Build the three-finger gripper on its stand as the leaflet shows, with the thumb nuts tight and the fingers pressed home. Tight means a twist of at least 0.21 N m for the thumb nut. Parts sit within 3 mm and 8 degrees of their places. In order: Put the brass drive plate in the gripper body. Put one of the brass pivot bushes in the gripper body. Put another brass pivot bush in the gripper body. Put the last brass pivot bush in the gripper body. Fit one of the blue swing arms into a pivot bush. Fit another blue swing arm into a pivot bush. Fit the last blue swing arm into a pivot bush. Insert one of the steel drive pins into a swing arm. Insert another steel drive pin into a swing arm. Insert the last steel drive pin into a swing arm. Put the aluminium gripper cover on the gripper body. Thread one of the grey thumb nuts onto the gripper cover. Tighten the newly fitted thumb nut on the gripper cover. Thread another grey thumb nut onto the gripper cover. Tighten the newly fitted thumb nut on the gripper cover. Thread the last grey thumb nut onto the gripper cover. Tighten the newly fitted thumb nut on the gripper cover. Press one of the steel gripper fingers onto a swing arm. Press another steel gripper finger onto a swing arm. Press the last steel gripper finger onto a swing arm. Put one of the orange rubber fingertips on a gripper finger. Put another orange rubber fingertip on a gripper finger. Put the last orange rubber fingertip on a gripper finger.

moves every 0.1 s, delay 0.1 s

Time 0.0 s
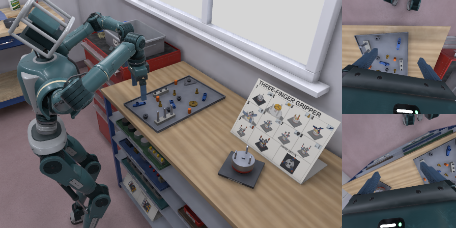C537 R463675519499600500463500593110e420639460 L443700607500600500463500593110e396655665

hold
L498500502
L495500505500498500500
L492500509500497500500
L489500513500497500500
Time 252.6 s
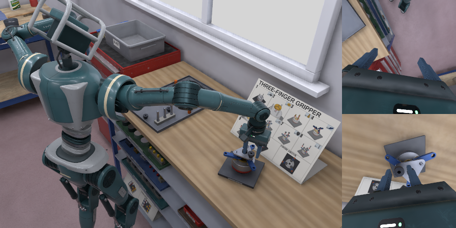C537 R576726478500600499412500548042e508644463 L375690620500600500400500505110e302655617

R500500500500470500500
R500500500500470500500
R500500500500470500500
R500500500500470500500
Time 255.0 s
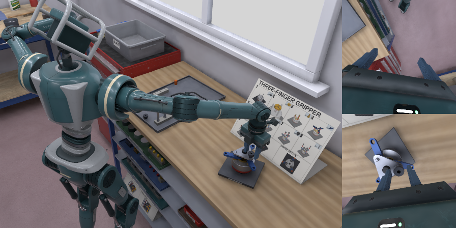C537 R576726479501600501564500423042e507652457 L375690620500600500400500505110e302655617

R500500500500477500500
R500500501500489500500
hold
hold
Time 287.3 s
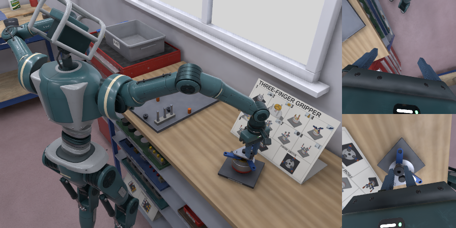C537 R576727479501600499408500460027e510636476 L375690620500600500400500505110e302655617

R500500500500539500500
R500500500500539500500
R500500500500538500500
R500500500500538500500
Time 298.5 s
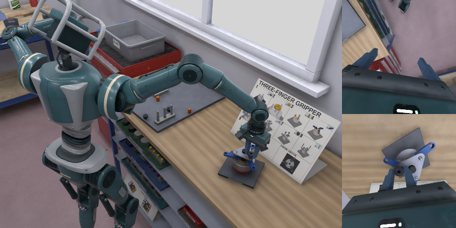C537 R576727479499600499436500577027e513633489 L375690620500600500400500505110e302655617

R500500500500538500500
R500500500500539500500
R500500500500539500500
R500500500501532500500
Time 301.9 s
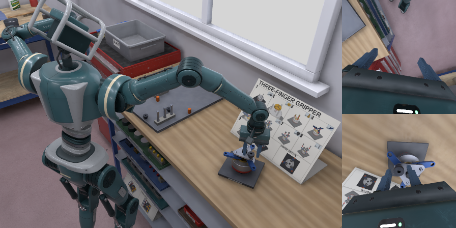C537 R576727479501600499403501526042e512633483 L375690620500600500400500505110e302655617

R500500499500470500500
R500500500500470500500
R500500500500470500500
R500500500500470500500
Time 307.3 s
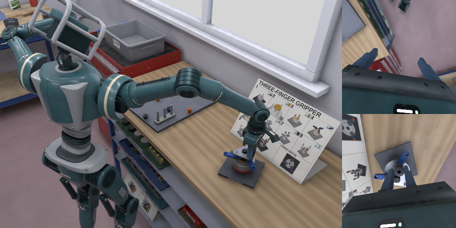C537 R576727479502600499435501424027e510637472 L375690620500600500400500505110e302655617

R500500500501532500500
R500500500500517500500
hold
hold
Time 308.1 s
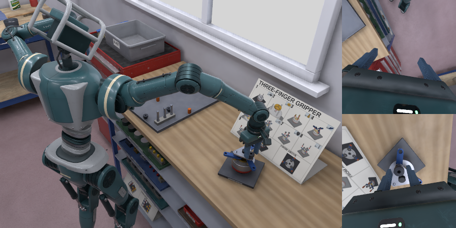C537 R576727479502600499412501452042e510636476 L375690620500600500400500505110e302655617

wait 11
R499499500
hold
R500499500
hold
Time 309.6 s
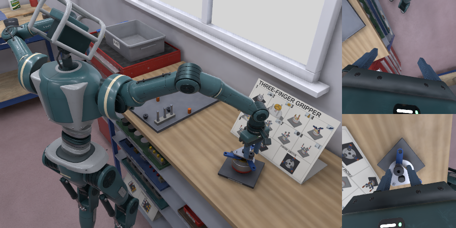C537 R576727478502600499412501452042e510635476 L375690620500600500400500505110e302655617

hold
R500500500500500501496
hold
R500500500500500500496
hold
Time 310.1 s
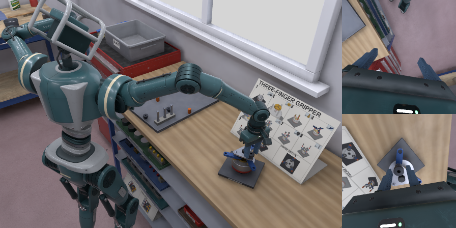C537 R576726478501600499412500452038e510636476 L375690620500600500400500505110e302655617

R500500500500500500496
hold
R500500500500500500496
hold
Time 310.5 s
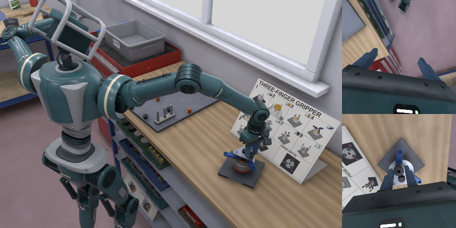C537 R576727479501600499412501452027e510636476 L375690620500600500400500505110e302655617

R500500500500500500496
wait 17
R500500500500504500500
R500500500500510500500
R500500500500514500500
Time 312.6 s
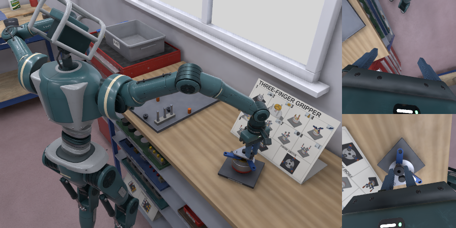C537 R576727479501600499411501454027e510636476 L375690620500600500400500505110e302655617

R500500500500515500500
R500500500500515500500
R500500500500515500500
R500500500500515500500
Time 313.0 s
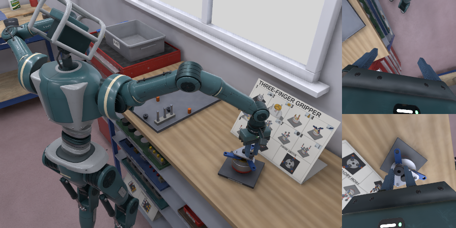C537 R576727479501600499403501475027e511635478 L375690620500600500400500505110e302655617

R500500500500516500500
R500500500500516500500
R500500500500513500500
R500500500500509500500
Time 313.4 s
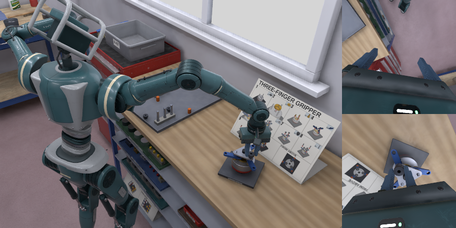C537 R576727478501600499400501498027e511634480 L375690620500600500400500505110e302655617

R500500500501506500500
R500500500501505500500
R500500500500505500500
R500500500500505500500
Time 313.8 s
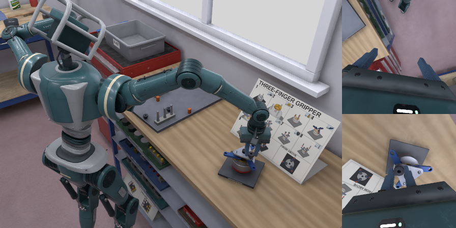C537 R576727478501600500400501509027e511634481 L375690620500600500400500505110e302655617

R500500500500506500500
R500500500500506500500
R500500500500505500500
R500500500500505500500
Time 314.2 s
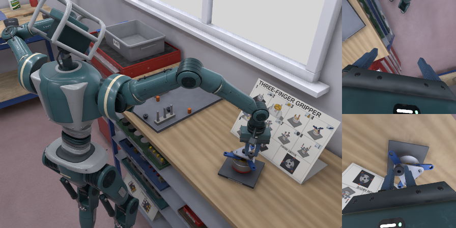C537 R576727478500600499401501516027e512634481 L375690620500600500400500505110e302655617

R500500500500506500500
R500500500500506500500
R500500500500506500500
R500500500500505500500
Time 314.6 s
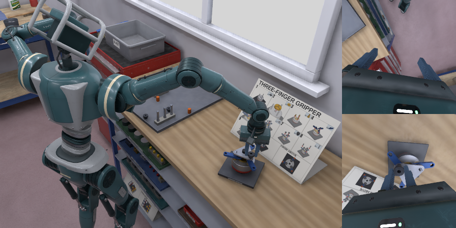C537 R576727478500600499403501524027e512633482 L375690620500600500400500505110e302655617

R500500500500505500500
R500500500500506500500
R500500500500506500500
R500500500500505500500
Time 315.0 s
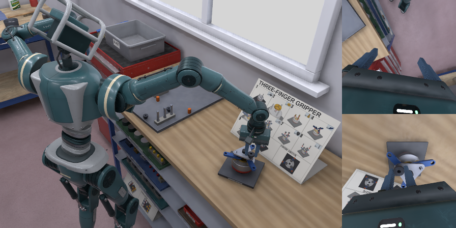C537 R576727479500600499405501531027e512633483 L375690620500600500400500505110e302655617

R500500500500506500500
R500500500500506500500
R500500500500506500500
R500500500500505500500
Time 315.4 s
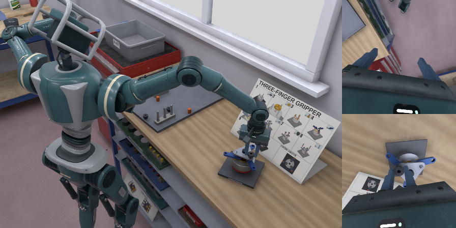C537 R576727479500600499408501539027e512633484 L375690620500600500400500505110e302655617

R500500500500505500500
R500500500500506500500
R500500500500506500500
R500500500500506500500
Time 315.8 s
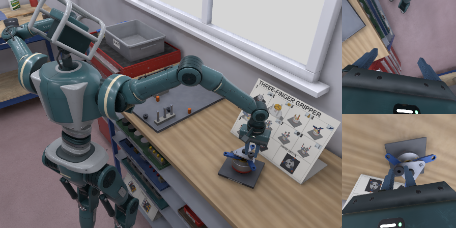C537 R576727479500600499411500545027e512633485 L375690620500600500400500505110e302655617

R500500500500506500500
R500500500500504500500
hold
hold
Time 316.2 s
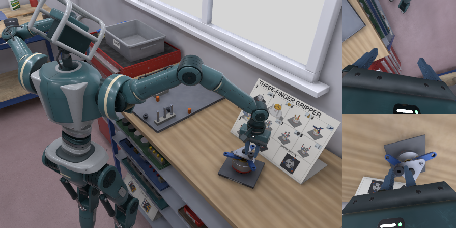C537 R576727479500600499414500551027e512633485 L375690620500600500400500505110e302655617

R500500500500509500500
R500500500500523500500
R500500500500533500500
R500500500501535500506
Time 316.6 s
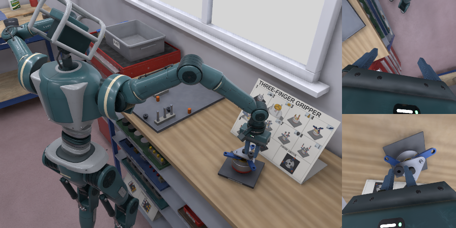C537 R576727479500600499424500565028e513633487 L375690620500600500400500505110e302655617

R500500500501535500500
R499500500500535500500
R500500500500536500500
R500500500501536500500
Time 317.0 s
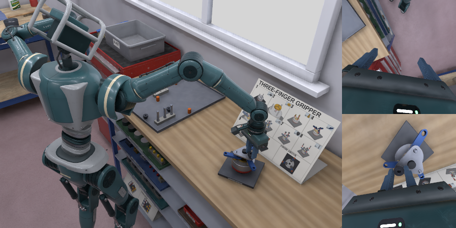C537 R576727479500600500468500595028e513632492 L375690620500600500400500505110e302655617

R500500500500535500500
R500500500500527501500
R500500500500513500500
hold
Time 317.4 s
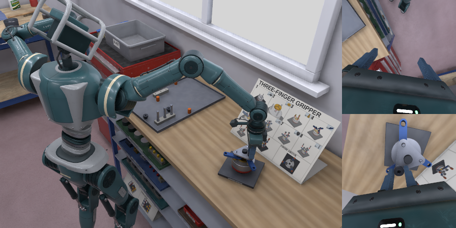C537 R576727479500600501517500598028e515633498 L375690620500600500400500505110e302655617

hold
R500500500500500500514
hold
hold
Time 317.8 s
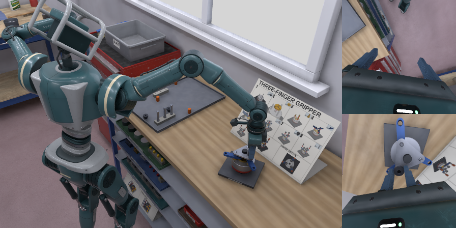C537 R576727479500600500520499598027e514633498 L375690620500600500400500505110e302655617

hold
hold
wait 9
R500500500500493500500
R500500500500481500500
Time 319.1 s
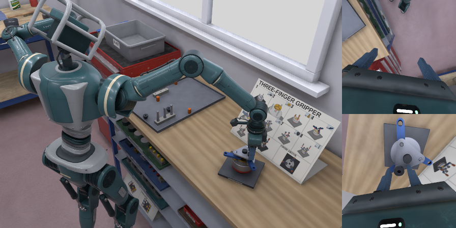C537 R576727479500600500520499598041e514633498 L375690620500600500400500505110e302655617

R500500500500472500500
R500500500500470500500
R500500500499470500500
R501500500499470499500
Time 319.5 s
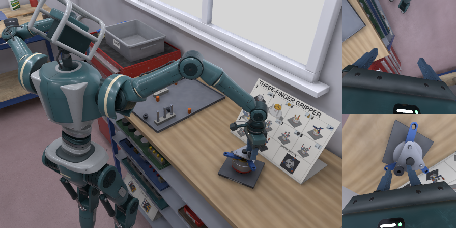C537 R576727479500600501483499599041e514633494 L375690620500600500400500505110e302655617

R500500500500470500500
R500500500500470500500
R500500500500470500500
R500500500500470500500
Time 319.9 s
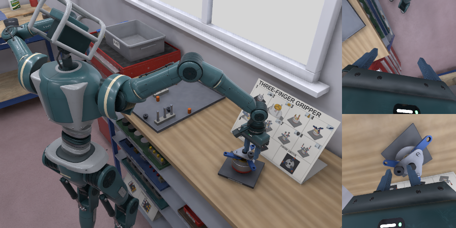C537 R576727479500600500440500580041e513632489 L375690620500600500400500505110e302655617

R500500500500471500500
R500500500499471499500
R500500500499470499500
R500500501500470500500
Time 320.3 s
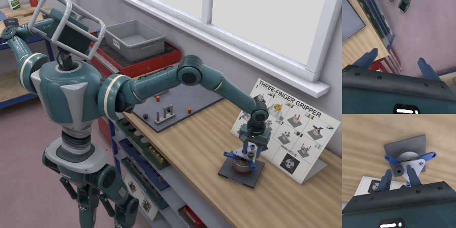C537 R576727479501600500411501545041e512633485 L375690620500600500400500505110e302655617

R500500501500470500500
R500500500500470500500
R500500500500471500500
R500500499499471500500
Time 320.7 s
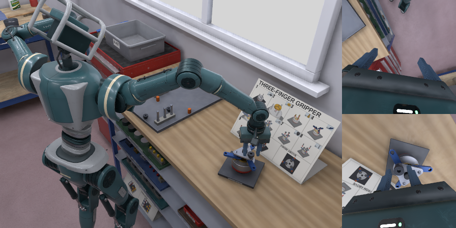C537 R576727479501600500400501500041e511634480 L375690620500600500400500505110e302655617

R500500499499470500500
R500500500500470500500
R500500500500470500500
R500500500500470500500
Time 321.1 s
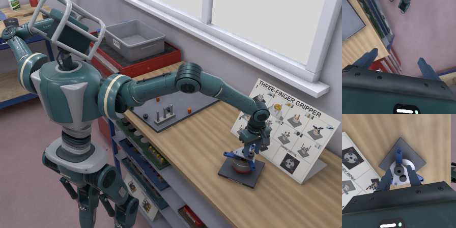C537 R576726479501600500410501456041e510636476 L375690620500600500400500505110e302655617

R500500500500470499500
R500500500500470499500
R499500500499470500500
R500500500499470500500
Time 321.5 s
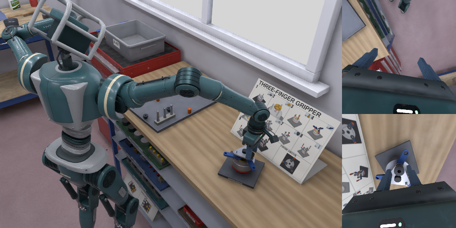C537 R576726479502600501440502420041e510637472 L375690620500600500400500505110e302655617

R500500500500471500500
R500500500500478500500
R500501500500489500500
hold
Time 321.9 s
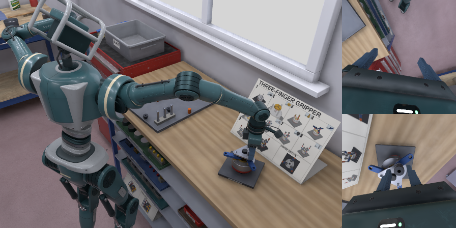C537 R576726479502600501478501403041e509639469 L375690620500600500400500505110e302655617

R500500501
hold
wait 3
R500500500500500500496
hold
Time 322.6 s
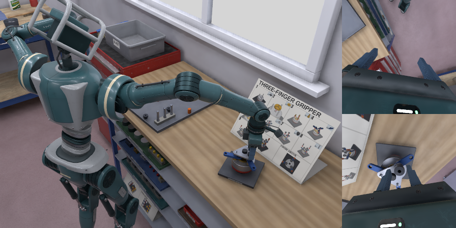C537 R576727479502600501480501402041e509639469 L375690620500600500400500505110e302655617

R500500500500500500496
hold
R500500500500500500496
hold
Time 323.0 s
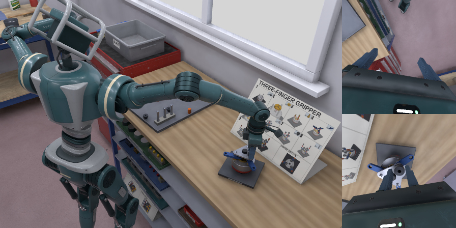C537 R576727479502600501480501402033e509639469 L375690620500600500400500505110e302655617

R500500500500500500496
hold
R500500501500500500496
hold
hold
hold
R500500500
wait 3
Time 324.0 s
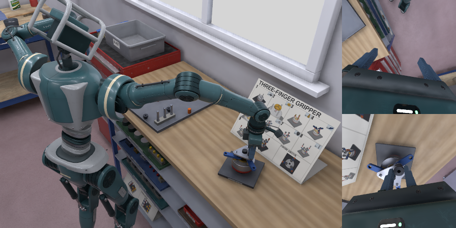C537 R576727479502600500480501402027e509639469 L375690620500600500400500505110e302655617

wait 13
R500500500500509500500
R500500500500525500500
R500500500500536500500
R500500500501539500500
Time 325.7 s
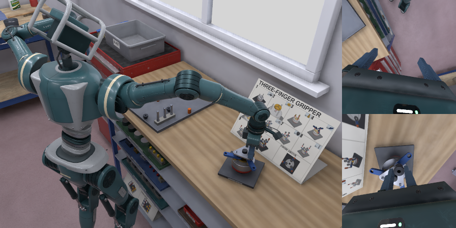C537 R576727479502600500456501410027e509638470 L375690620500600500400500505110e302655617

R500500500501539500500
R500500500500539500500
R500500500500533500500
R500500500500522500500
